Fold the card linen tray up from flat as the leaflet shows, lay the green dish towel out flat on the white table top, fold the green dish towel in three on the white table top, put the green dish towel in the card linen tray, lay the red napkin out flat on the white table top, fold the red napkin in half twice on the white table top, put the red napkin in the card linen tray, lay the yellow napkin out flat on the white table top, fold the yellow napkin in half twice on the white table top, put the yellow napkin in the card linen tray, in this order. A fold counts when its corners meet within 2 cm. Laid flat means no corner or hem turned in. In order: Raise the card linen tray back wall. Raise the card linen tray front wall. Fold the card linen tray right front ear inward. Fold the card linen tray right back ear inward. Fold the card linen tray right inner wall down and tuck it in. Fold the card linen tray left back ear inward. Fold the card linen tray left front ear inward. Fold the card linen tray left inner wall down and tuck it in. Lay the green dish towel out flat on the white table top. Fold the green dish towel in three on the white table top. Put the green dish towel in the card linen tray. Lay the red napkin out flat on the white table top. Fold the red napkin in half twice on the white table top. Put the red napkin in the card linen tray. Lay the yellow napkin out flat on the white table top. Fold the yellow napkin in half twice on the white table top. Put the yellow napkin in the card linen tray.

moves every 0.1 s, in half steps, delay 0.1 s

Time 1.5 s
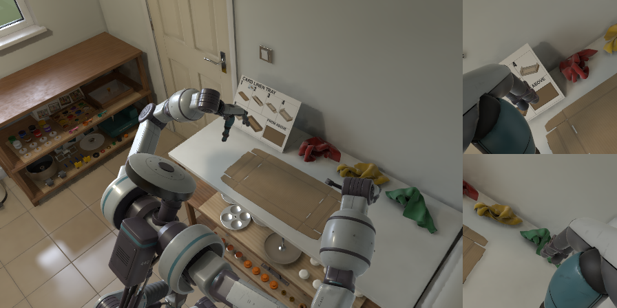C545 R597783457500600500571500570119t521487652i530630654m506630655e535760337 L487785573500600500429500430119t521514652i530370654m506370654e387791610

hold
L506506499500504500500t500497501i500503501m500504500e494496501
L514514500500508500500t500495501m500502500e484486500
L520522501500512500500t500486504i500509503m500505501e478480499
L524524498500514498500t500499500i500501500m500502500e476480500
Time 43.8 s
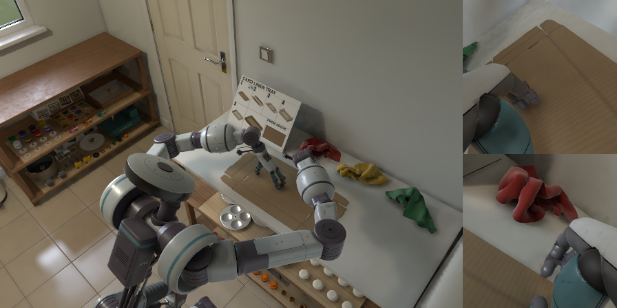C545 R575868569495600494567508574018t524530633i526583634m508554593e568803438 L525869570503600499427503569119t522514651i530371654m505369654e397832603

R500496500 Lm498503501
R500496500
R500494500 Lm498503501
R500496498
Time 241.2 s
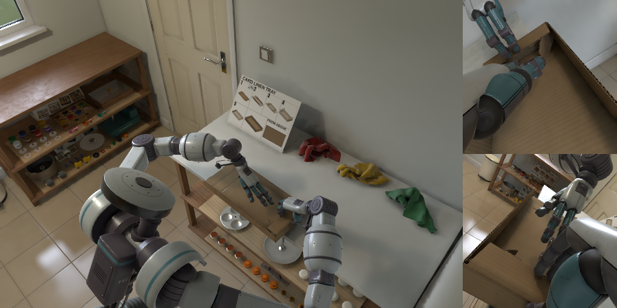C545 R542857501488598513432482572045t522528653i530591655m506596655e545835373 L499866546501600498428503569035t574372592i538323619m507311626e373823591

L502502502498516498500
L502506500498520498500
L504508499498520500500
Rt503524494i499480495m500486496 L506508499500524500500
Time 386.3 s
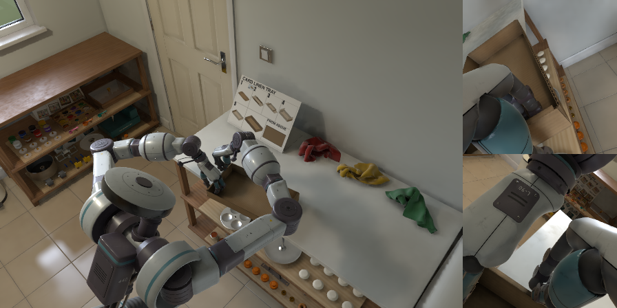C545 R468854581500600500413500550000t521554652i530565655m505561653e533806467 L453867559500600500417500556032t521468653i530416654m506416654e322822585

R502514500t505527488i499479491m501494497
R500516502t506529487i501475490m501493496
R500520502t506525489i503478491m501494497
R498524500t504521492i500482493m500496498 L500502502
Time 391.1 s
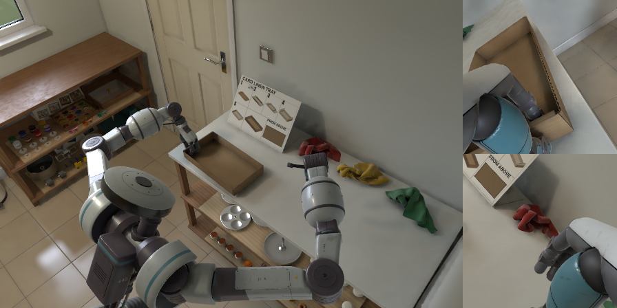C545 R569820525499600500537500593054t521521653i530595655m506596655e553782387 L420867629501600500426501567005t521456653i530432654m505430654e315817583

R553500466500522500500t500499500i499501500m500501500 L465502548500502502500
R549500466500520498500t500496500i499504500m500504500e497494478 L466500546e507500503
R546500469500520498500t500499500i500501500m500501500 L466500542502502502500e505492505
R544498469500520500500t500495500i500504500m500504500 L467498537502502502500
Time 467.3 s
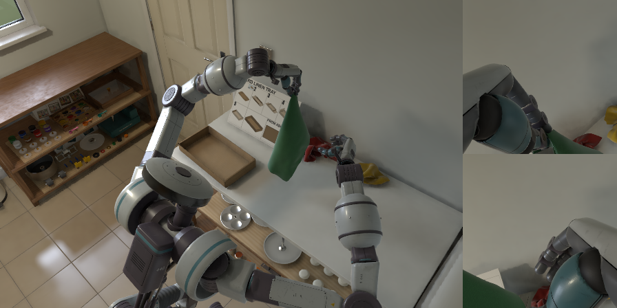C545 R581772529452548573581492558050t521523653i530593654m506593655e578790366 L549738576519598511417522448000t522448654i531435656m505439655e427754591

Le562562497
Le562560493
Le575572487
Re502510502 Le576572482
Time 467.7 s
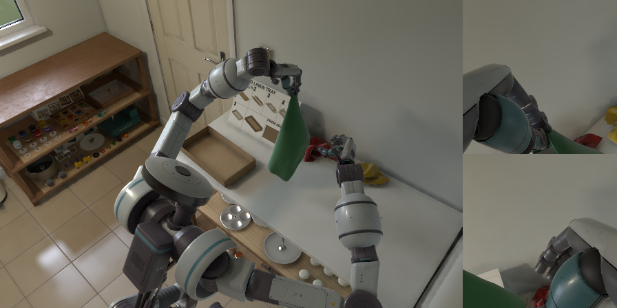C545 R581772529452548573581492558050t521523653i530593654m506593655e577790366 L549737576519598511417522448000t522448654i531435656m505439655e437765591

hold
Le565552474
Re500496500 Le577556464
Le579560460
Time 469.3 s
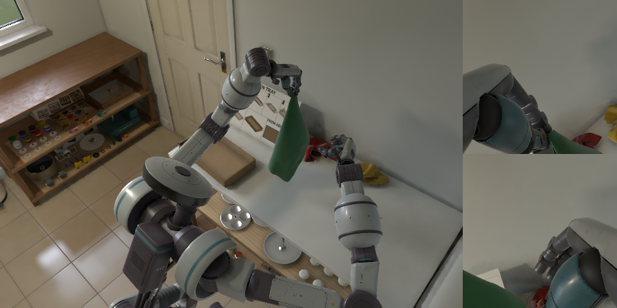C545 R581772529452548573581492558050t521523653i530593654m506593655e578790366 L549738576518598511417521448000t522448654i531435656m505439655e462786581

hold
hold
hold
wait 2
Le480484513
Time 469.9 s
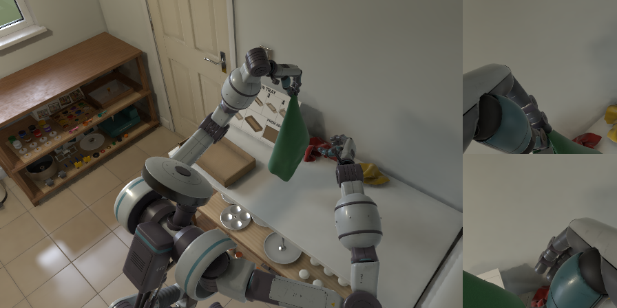C545 R581772529452548573581492558050t521523653i530593654m506593655e578790366 L549738576518598511417521448000t522448654i531435656m505439655e462786581

Le456466527
Le440452533
Le434446532
Re500498498 Le434446528
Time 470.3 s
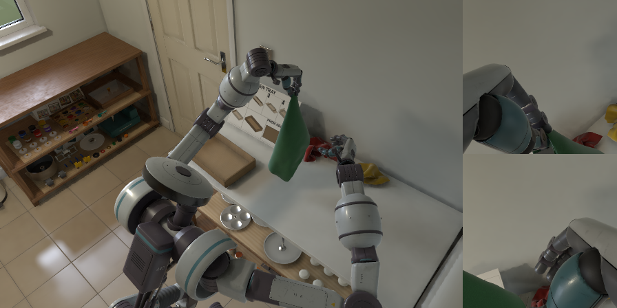C545 R581772529452548573581492558050t521523653i530593654m506593655e578791366 L549738576518598512417521448000t522448654i531435656m505439655e455781585

Le433444524
Le440446517
Le439440513
Le441442509
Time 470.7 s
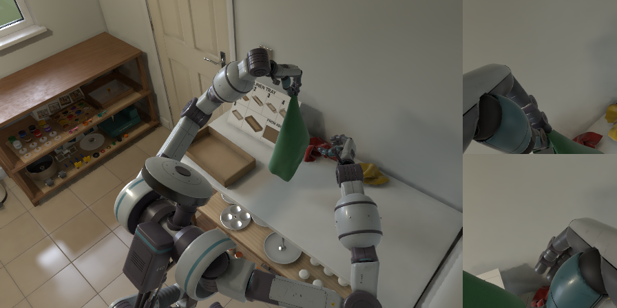C545 R581772529452548574581492558050t521523653i530593654m506593655e578790366 L549738576518598512417521448000t522448654i531435656m505439655e442769590

Le440434505
Le443440501
Le445436496
Le448440494
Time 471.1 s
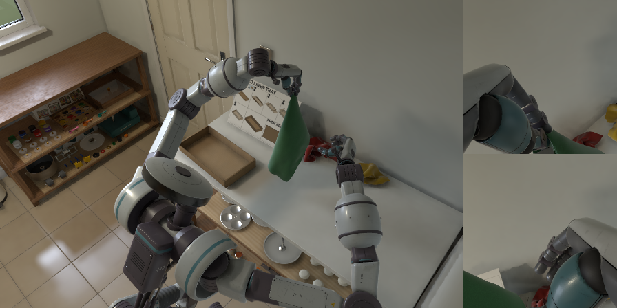C545 R581772529452548574581492558050t521523653i530593654m506593655e578790366 L549738576518598512417521448000t522448654i531435656m505439655e430756591

Le465456493
hold
hold
hold
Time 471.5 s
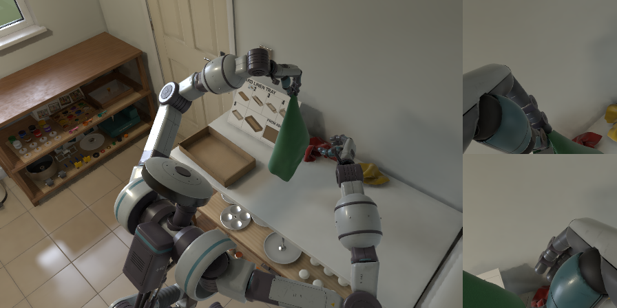C545 R581772529452548573581492558050t521523653i530593654m506593655e578790366 L549738576518598511417521448000t522448654i531435656m505439655e423748590

hold
hold
hold
hold
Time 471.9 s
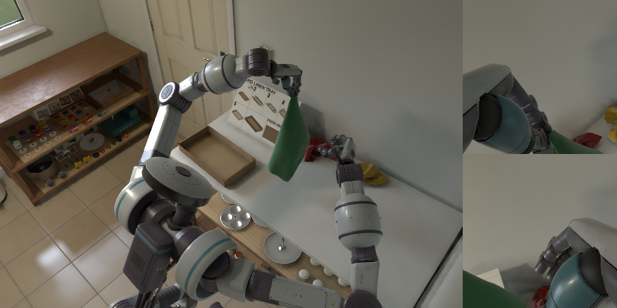C545 R581772529452548573581492558050t521523653i530593654m506593655e578790366 L549738576518598511417521448000t522448654i531435656m505439655e423748590

hold
hold
hold
hold
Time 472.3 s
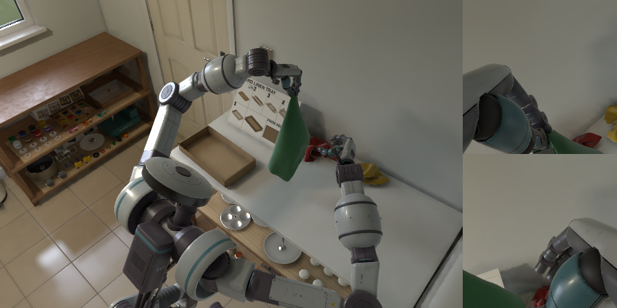C545 R581772529452548573581492558050t521523653i530593654m506593655e578790366 L549738576518598511417521448000t522448654i531435656m505439655e423748590

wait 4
L500500500502508498500
L498500498503516495500
R500500500 L496500499505520495500
R500500500498498500500 L496500499505520493500
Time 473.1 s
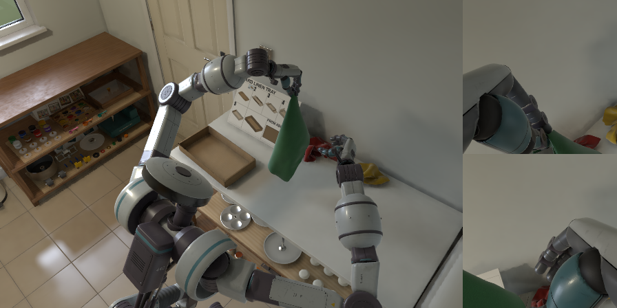C545 R581772529452548573581492558050t521523653i530593654m506593655e578790366 L549738576520597511415523452000t522448654i531435656m505439655e422750591

R500500498 L498502498503522493500
R502498498 L499502496503522493500t502479493
L498500498503522493500
R502500498498498500500 L498502498503522493500
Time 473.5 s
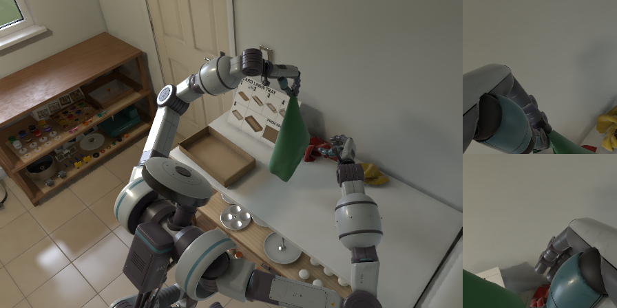C545 R581772529451548573580493559050t521523653i530593654m506593655e578790366 L549738575526596511410528467000t522448654i531435656m505439655e419754593

L496500499503522493500e483520511
R500500498 L497502496505524493500e483520511
L497500496505524493500
R502500498498498498500 L497500496505526493500
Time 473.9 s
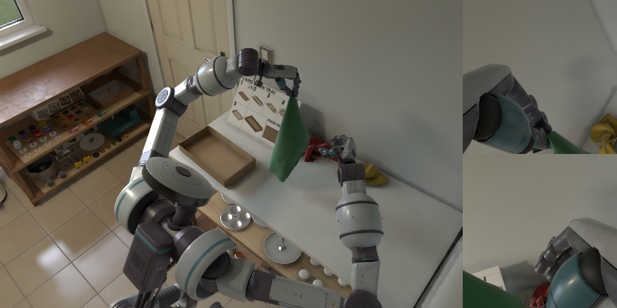C545 R581772528450549572580493560050t521523653i530593654m506593655e578790366 L548738575532594510407533482000t522448654i531434656m505438655e416759596

L497502496505526491500
L498504498505526491500
R500500500498498500500 L498502498505528491500
R500500498 L496500499505528493500
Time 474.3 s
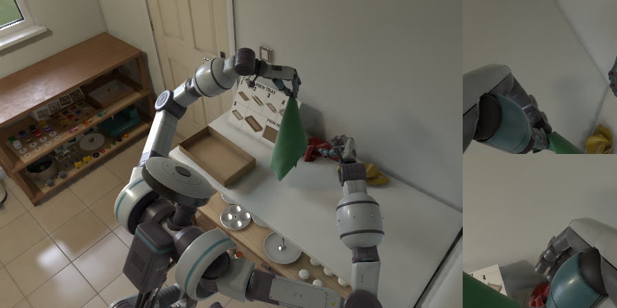C545 R582772528450550571579493561050t521523653i530593654m506593655e578790366 L548738574539592507408539501000t521448654i531435656m505438655e414765598

R500498498 L497502496509528495500
R500498498498498500500 L497502494514528498500
R501498496 L499502492516528500500e510510500
R501500496498498498500e500500500 L499502494516530500500e510504498
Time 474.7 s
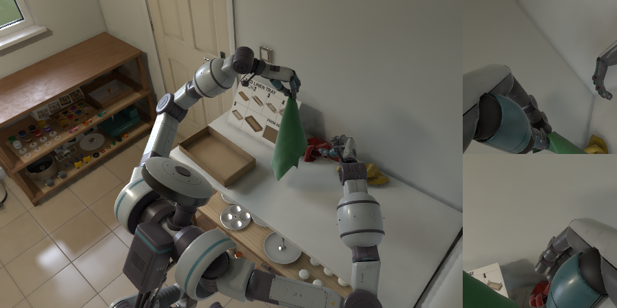C545 R582772528449551570579494562050t521523653i530593654m506593655e578790366 L548739573544590505412542522000t521448654i531435656m505438655e415770599

L497502494518530499500
R500504498 L497504494518530499500
R502496498498498500500 L499496494520530499500
R501498496 L499502492520530501500
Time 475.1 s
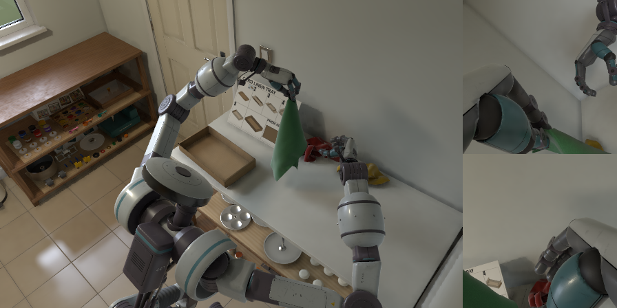C545 R582772527449552569578494562050t521523653i530593654m506593655e578790366 L547739572546588508419538545000t521448654i531435656m505438655e417771599

R502498498498498500500 L497502492520532501500
L495502495520532499500
R500500500498498498500 L497502494522532497500
R500500498498498498500 L497504494521530495500
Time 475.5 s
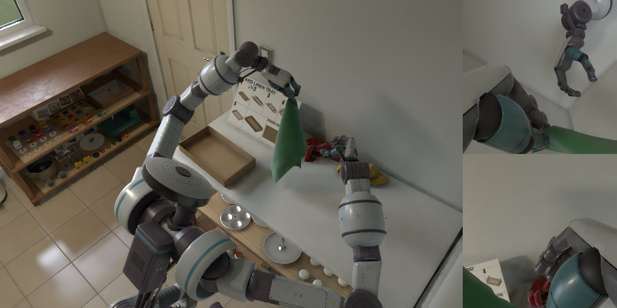C545 R582772526448553567577495563050t521523653i530593654m506593655e578790367 L547739571549587510432530567000t521448654i531435656m505438655e422772598

R502498498498498500500 L497502494521530493500e512504498
R502500498498498500500e500498502 L497502494521528491500e508504499
R500498498 L497500496513518494500
hold
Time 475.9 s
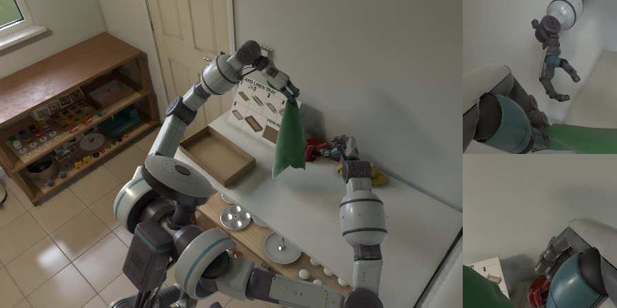C545 R582771526447554566576496565050t521523653i530593654m506593655e578788367 L547739570556582512450522584000t521448654i531435656m505438655e425773597

hold
hold
hold
hold
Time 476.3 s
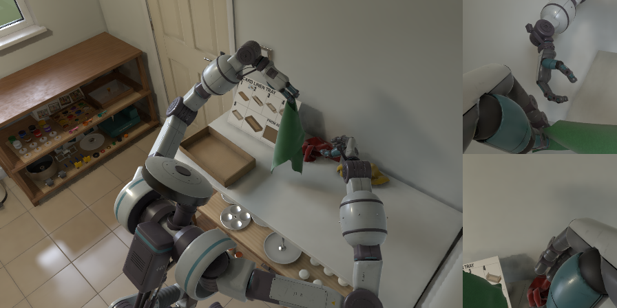C545 R582772526447554565576496565050t521523653i530593654m506593655e578789367 L547740570557581512453520586000t521448654i531435656m505438655e425774597

hold
hold
L500500498502502500500
R500500498498500500500 L498502498509512495500
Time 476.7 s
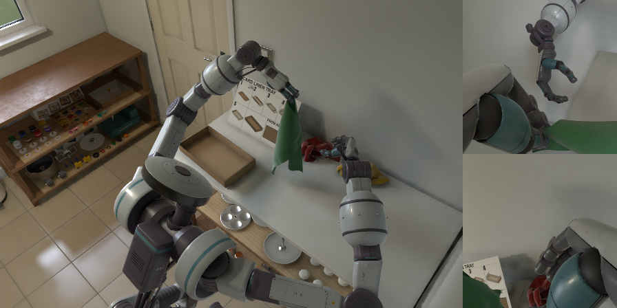C545 R582772526447554565576496565050t521523653i530593654m506593655e578789367 L546740570557581512453520586000t521448654i531435656m505438655e425774597

L495502497517524489500
R502498498498498498500 L495504497521528489500
L495504497521530489500
R502498498498498500500 L497504496521528489500
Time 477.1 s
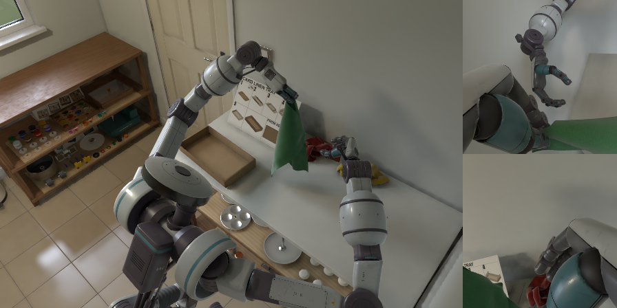C545 R582772525447555564576497565050t521523653i530593654m506593655e578789367 L546740569563577512466514593000t521448654i531435656m505438655e426776597

R502500498498498500500 L497504494521528489500
R502498498498498500500 L497502494521528489500
R500500498498498500500 L497504496521528489500e508502499
R500500498e500500502 L497504496521526489500
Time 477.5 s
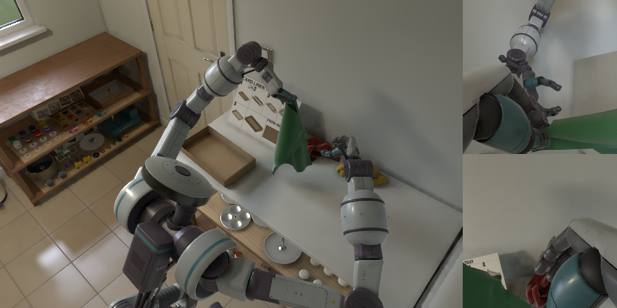C545 R582772525446556563575497566050t521523653i530593654m506593655e578789368 L546740568572569509486502599000t521448654i531435656m505438655e429778597

R502500498498498498500 L498504498519526491500e510502497
L495496497515528490500
R500506498498498500500 L498510498511528492500
R502500500498498500500 L500504502509528491500
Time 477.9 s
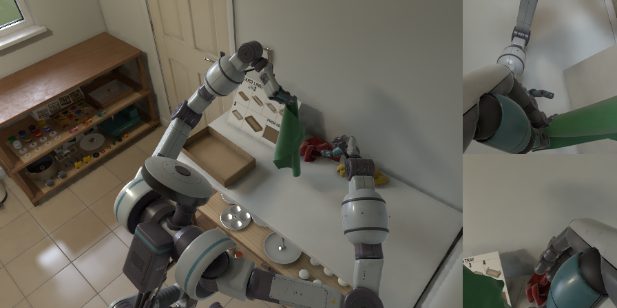C545 R582772524446557562574498567050t521523653i530593654m506593655e578789368 L545740567578562503505489599000t521447654i531435656m505438655e431779596

R502500500 L500504500507528491500
R502498498 L498502500507528491500
R501500496498498500500 L498500498507526493500
L500502498507526493500
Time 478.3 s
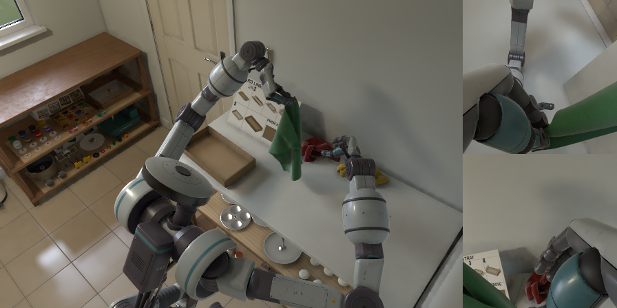C545 R583772524445558560573499568050t521523653i530593654m506593655e578789369 L545741567582556490524482595000t521447654i531435655m505438655e435782595

R502500498 L500502498507524493500
R502500500498500498500 L500504500507524493500e513498494
L498502500507522493500e511496494
R500498498498498500500 L498502500505522493500e515496494
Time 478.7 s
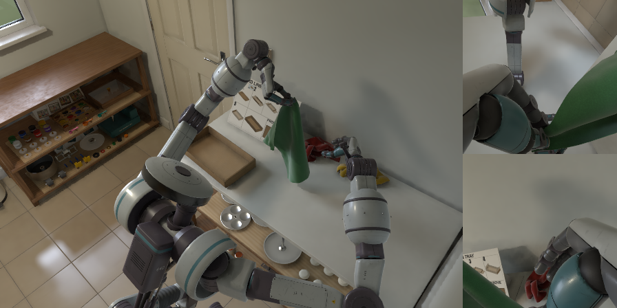C545 R583772524445559559573499569050t521523653i530593654m506593655e579789369 L545741566582553477540476589000t521447654i531435655m505438655e438782594

L500500498505522493500
R502502498 L502504500507520493500
L502500498507520493500
R500500498498498498500 L500502500505520495500
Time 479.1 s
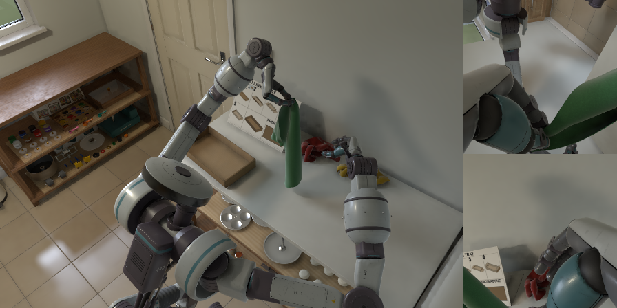C545 R583772523444559558572500569050t521523653i530593654m506593655e579789369 L545741565580549467551470580000t521447654i531435655m505438655e442782592

R500500498 L498502500505520495500
L498502500505520493500
L500502498505518493500e504484497
Re500494500 L502502500504512497500
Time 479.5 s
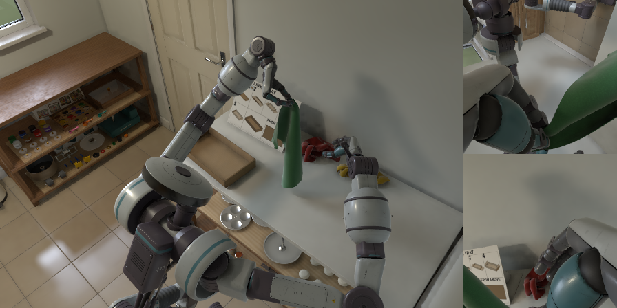C545 R583772523444560557572500570050t521523653i530593654m506593655e579789369 L544742565577547457561465571000t521447654i531435655m505438655e445781590

hold
R500496498500500500500
hold
L500500500
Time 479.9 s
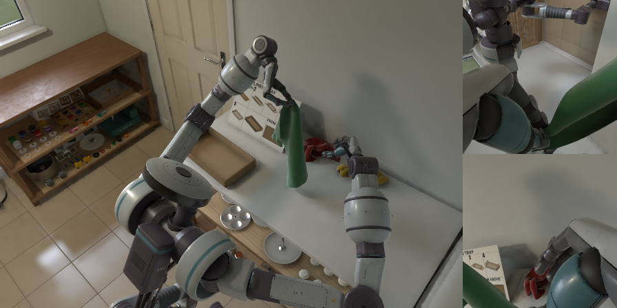C545 R583772523444560557572500570050t521523653i530593654m506593655e579788369 L544742565575547454564463567000t521447654i531435655m505438655e445779590

hold
hold
hold
hold
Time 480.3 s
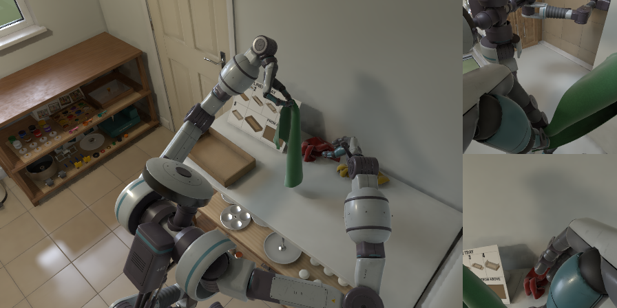C545 R583772523444560557572500570050t521523653i530593654m506593655e579788369 L544742565575547454564463567000t521447654i531435655m505438655e445779590

hold
hold
hold
hold
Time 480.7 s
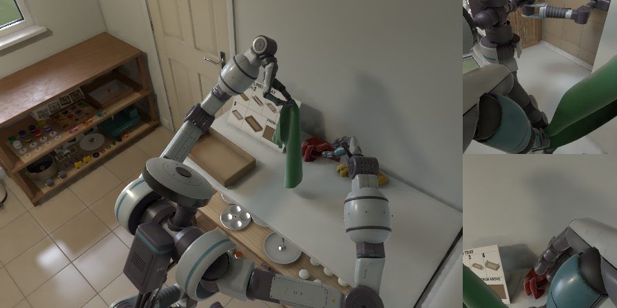C545 R583772523444560557572500570050t521523653i530593654m506593655e579788369 L544742565575547454564463567000t521447654i531435655m505438655e445779590

hold
hold
hold
hold
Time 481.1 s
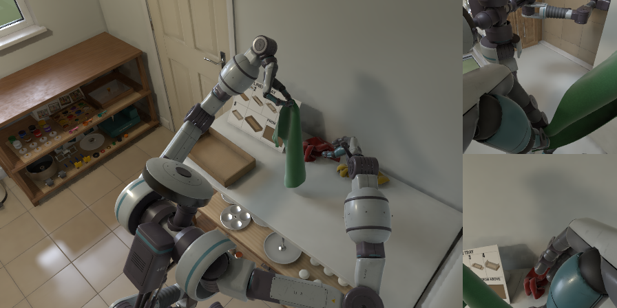C545 R583772523444560557572500570050t521523653i530593654m506593655e579788369 L544742565575547454564463567000t521447654i531435655m505438655e445779590

hold
hold
hold
hold
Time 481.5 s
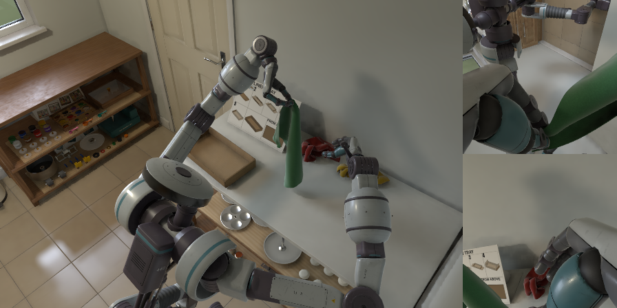C545 R583772523444560557572500570050t521523653i530593654m506593655e579788369 L544742565575547454564463567000t521447654i531435655m505438655e445779590

hold
hold
hold
hold
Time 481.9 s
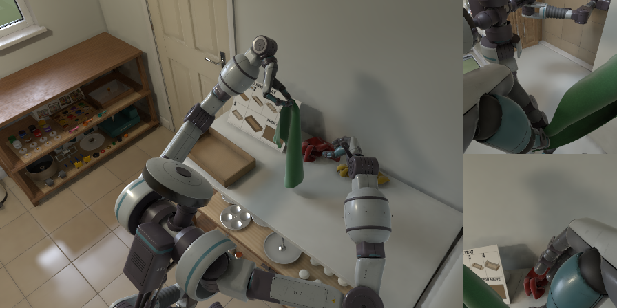C545 R583772523444560557572500570050t521523653i530593654m506593655e579788369 L544742565575547454564463567000t521447654i531435655m505438655e445779590

hold
hold
hold
hold
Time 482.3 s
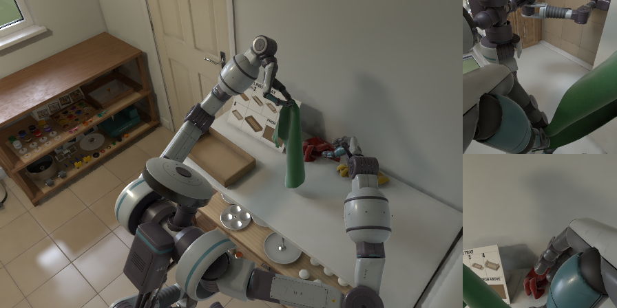C545 R583772523444560557572500570050t521523653i530593654m506593655e579788369 L544742565575547454564463567000t521447654i531435655m505438655e445779590

hold
hold
hold
hold
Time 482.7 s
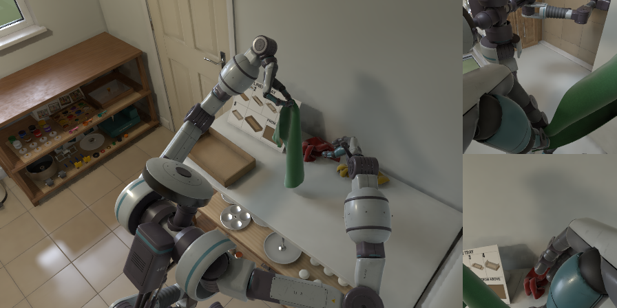C545 R583772523444560557572500570050t521523653i530593654m506593655e579788369 L544742565575547454564463567000t521447654i531435655m505438655e445779590

hold
hold
hold
hold
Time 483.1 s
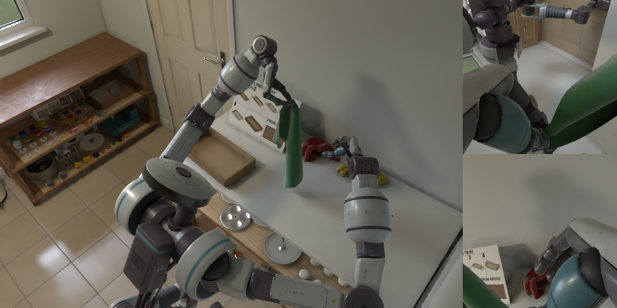C545 R583772523444560557572500570050t521523653i530593654m506593655e579788369 L544742565575547454564463567000t521447654i531435655m505438655e445779590

hold
hold
hold
hold
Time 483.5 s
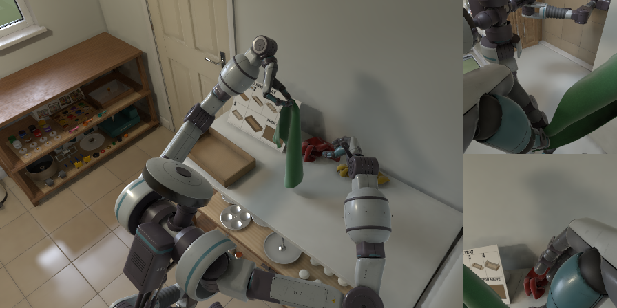C545 R583772523444560557572500570050t521523653i530593654m506593655e579788369 L544742565575547454564463567000t521447654i531435655m505438655e445779590

hold
hold
hold
hold
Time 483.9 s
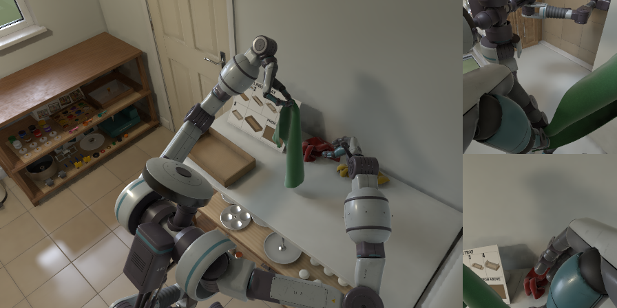C545 R583772523444560557572500570050t521523653i530593654m506593655e579788369 L544742565575547454564463567000t521447654i531435655m505438655e445779590

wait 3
R469500493500506500500i500499500m500499500
R439502485502514500500t500501500
R420498482502520500500 L498498498500500498500
R421496484502522502500m500499500
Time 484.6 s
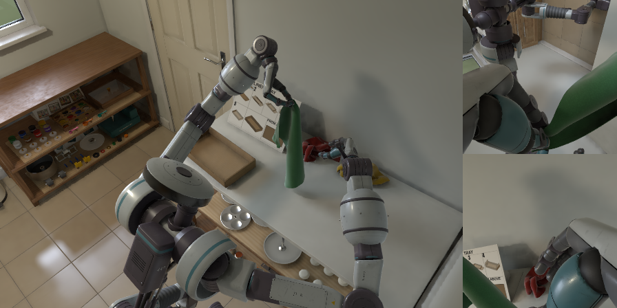C545 R578772522447560560575500566049t521523653i530593654m506593655e578788366 L545742565575547454564463567000t521447654i531435655m505438655e445779590

R421498488502522502500t501503500i500499500m500499500
R422504492500524502500t500501500
R420504496500526500500t500502500i500499500m500499500e501480504
R417502500502528500500t500505500i500496500m500497500e505474521
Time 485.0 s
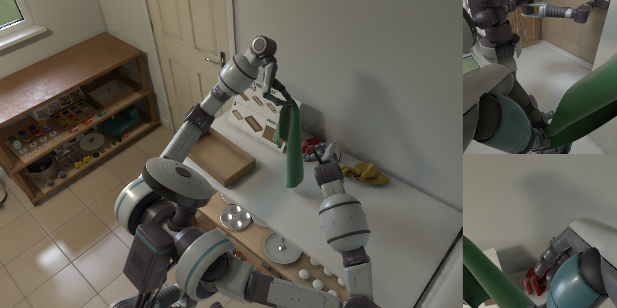C545 R562772519457558569585500553046t521525653i530592654m506592654e576786362 L544742565576546454564463567000t521447654i531435655m505438655e445779590

R420502506502530502500t500499500i500501500m500499500e512472541
R425506511502530502500t500504500i500498500m500498500e518472562
R434506520502532502500t500498500i500500501m500501500
R439508525500534502500t500500501i500499500m500499500
